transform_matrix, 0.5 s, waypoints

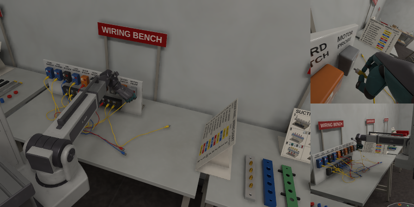R 690 137 167, 28 8 -96, 30 -96 0, 0, tips 18 36 104, 19 59 104, 7 33 70, -7 29 64, -17 31 57. Base. Camera -261 -678 1047, 68 44 -58, 58 -81 6
matrix: 0.914 0.296 0.278 0.690 0.284 -0.955 0.084 0.137 0.290 0.002 -0.957 0.167; gripper: 0.000; thumb: 0.018 0.036 0.104; index: 0.019 0.059 0.104; middle: 0.007 0.033 0.070; ring: -0.007 0.029 0.064; little: -0.017 0.031 0.057
base: 0.000 0.000 0.000

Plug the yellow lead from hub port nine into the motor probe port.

matrix: 0.913 0.297 0.280 0.698 0.284 -0.955 0.085 0.137 0.292 0.002 -0.956 0.166; thumb: 0.018 0.040 0.101; index: 0.020 0.053 0.101; ring: -0.008 0.029 0.063; little: -0.016 0.031 0.057
